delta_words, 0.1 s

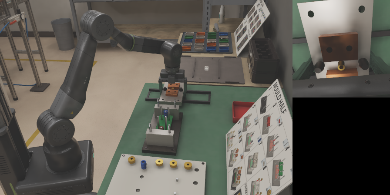R 81 735 1214, 0 100 0, 98 0 -21, 104. Camera 742, -4 53 85, 100 7 0

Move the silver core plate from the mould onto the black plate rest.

R left 1 down 2 near 1 open 6
